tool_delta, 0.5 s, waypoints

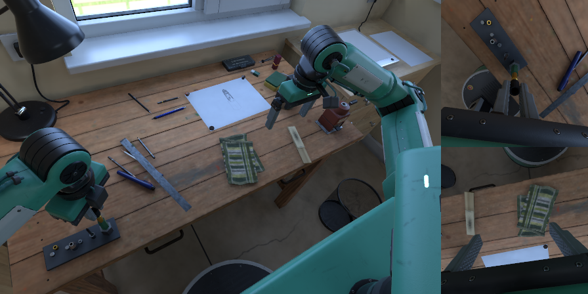R 250 470 462, 0 100 0, -87 0 -48, 110. L -199 553 206, 0 100 -1, 28 1 96, 16. Base. Camera 699, 11 80 59, 99 -14 0

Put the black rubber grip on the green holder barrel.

R500500500500500500500 L499500503500500500495 B500500500
